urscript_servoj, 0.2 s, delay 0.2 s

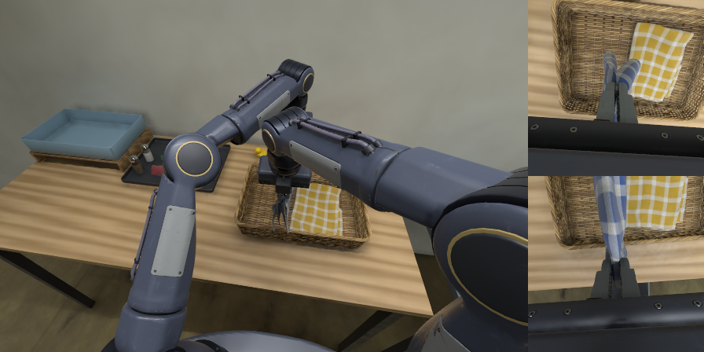R joints -58 32 -25 89 -13 64 40, 446 17 275, 22 -1 -97, -1 -100 1, 10. L joints -15 61 37 35 -51 97 33, 623 16 277, 9 -1 -100, 0 -100 1, 3. Torso joints 569. Base. Head 8 45. Camera 54 12 725, 70 10 -71, 14 -99 0
servoj([-1.0198, 0.5526, -0.4409, 1.5589, -0.2237, 1.1111, 0.7018]) # right
rq_move(231) # right
servoj([-0.2623, 1.0636, 0.6377, 0.6106, -0.8817, 1.6873, 0.5722]) # left
rq_move(247) # left
set_torso([0.569])
set_base([0.000, 0.000, 0.0000])
set_head([0.1405, 0.7862])

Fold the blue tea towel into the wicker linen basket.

servoj([-1.0146, 0.5565, -0.4402, 1.5542, -0.2214, 1.1114, 0.6973]) # right
rq_move(242) # right
servoj([-0.2648, 1.0709, 0.6363, 0.5978, -0.8832, 1.6903, 0.5654]) # left
rq_move(255) # left
set_base([0.033, -0.012, -0.0010])
